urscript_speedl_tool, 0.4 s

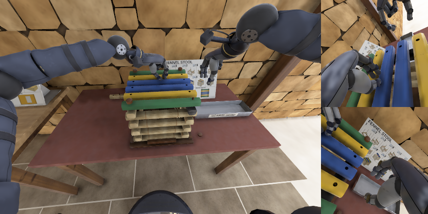R 196 237 412, 0 100 -1, -8 1 100, 43, tips 15 18 124, 24 76 125, 6 76 125, -10 40 66, -21 39 60. L 8 261 468, 30 94 18, -81 35 -47, 6, tips 15 -37 124, 24 -58 125, 6 -57 126, -9 -40 66, -22 -39 60. Base. Head -1 45. Camera 568, 0 71 71, 100 0 0

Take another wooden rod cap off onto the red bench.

speedl(in_tool([0.096, 0.219, -0.033, 0.00, 0.00, 0.00]), a=5) # right
rq_move(140) # right
set_thumb([0.000, 0.000, 0.000]) # right
set_index([0.000, 0.000, 0.000]) # right
set_middle([0.000, 0.000, 0.000]) # right
set_ring([0.000, 0.000, 0.000]) # right
set_little([0.000, 0.000, 0.000]) # right
speedl(in_tool([0.000, 0.000, 0.000, 0.00, 0.00, 0.00]), a=5) # left
rq_move(207) # left
set_thumb([0.000, 0.000, 0.000]) # left
set_index([0.000, 0.000, 0.000]) # left
set_middle([0.000, 0.000, 0.000]) # left
set_ring([0.000, 0.000, 0.000]) # left
set_little([0.000, 0.000, 0.000]) # left
set_base([0.000, 0.000, 0.000])
set_head([0.00, 0.00])
